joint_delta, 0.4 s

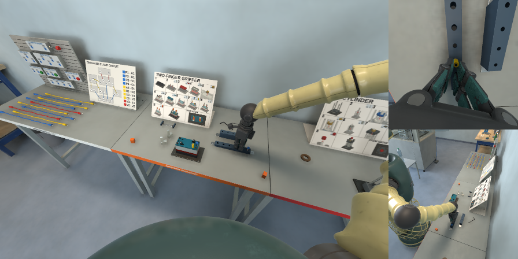R joints 125 47 28 118 96 50 9, 629 -313 48, 1 -1 -100, 73 -68 1, 11. Torso joints 705. Base. Head -6 45. Camera 131 -10 705, 70 -7 -71, -11 -99 0

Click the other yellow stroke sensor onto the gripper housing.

R539510506510531531483489
